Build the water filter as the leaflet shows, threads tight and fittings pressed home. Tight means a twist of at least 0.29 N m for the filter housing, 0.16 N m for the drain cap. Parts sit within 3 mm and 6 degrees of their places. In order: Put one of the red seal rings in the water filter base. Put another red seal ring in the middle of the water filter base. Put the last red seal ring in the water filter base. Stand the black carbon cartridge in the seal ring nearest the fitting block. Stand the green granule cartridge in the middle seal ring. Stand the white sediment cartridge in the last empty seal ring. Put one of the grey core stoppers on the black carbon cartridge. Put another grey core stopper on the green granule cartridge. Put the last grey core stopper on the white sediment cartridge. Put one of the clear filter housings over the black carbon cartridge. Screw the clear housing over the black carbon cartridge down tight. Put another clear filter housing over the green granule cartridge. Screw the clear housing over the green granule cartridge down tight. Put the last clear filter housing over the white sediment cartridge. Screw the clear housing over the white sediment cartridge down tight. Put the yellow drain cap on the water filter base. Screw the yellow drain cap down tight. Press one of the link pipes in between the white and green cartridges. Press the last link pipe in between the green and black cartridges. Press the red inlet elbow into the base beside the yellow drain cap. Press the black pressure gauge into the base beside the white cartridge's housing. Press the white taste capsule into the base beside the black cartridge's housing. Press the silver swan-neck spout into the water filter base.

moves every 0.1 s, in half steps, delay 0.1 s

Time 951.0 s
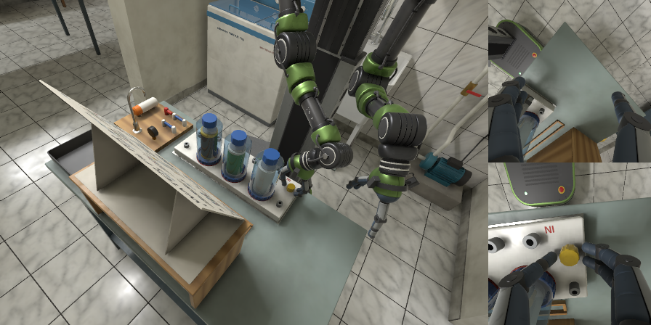C549 R564671373500600500580500440037t500473645i512527646m488527646e549579436 L599635335500600500504500400126t500575645i512427647m488427647e618598434

Rt500504500i500496500
Rt500504500i500496500m500496500
Rt500504500m500496500
Rt500504500i500497500m500496500
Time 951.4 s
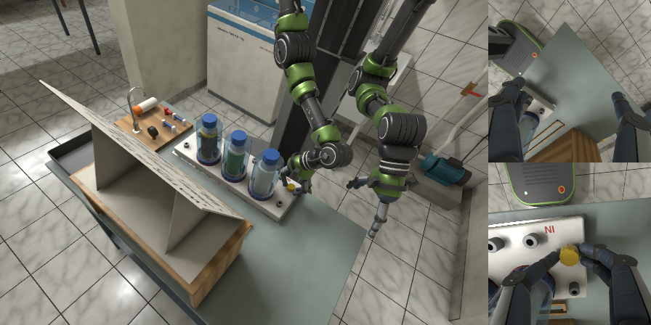C549 R564671373500600500580500440028t500477645i512523646m488523646e549579436 L599635335500600500504500400126t500575645i512427647m488427647e618598434

R500498503t500499500i500497500m500496500
Ri500497501m500496501
Ri500497501m500496501
Ri500496500m500495500
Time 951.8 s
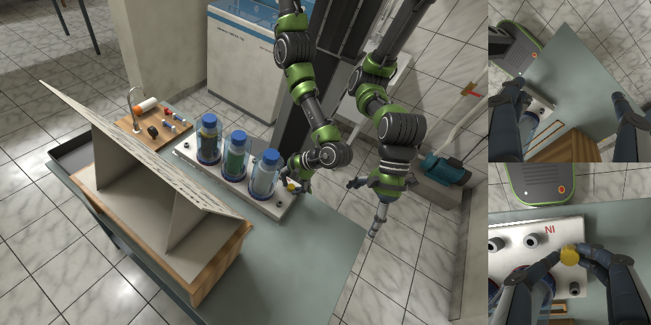C549 R564671373500600500580500440024t500478645i512519646m488518646e549579436 L599635335500600500504500400126t500575645i512427647m488427647e618598434

R500498503500502500500i500495500m500494500
R500500503500508500500i500495500m500499500
R499502504500516500500t500506498i500497498m500496498
R499502504500528500500t500512496i500493497m500492496
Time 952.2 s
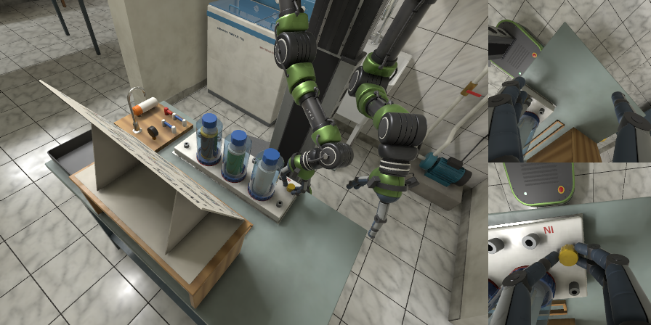C549 R564671373500600500579500439022t500476645i512516647m488515647e549579436 L599635335500600500504500400126t500575645i512427647m488427647e618598434

R499502504500538500500t500514495i500492496m500489495
R499500504500554500500t500510497i500493498m500491497
R499500504500568500500
R500500503500580500500
